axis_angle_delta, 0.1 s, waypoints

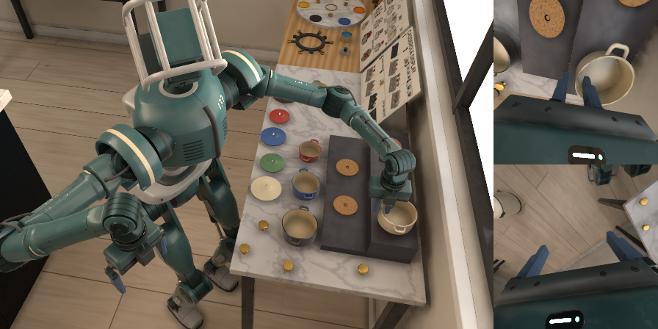R 275 -381 349, 0 0 -100, 0 100 0, 110. L 579 254 154, 0 1 -100, 87 50 0, 26. Base. Camera 737 -598 1216, -41 52 -75, 78 63 1

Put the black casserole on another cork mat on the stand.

right position: 0.0 0.0 0.0
left position: -3.2 -2.4 2.8; rotation: -0.05 -0.96 -0.28 0.5
base: 0.0 0.0 0.0
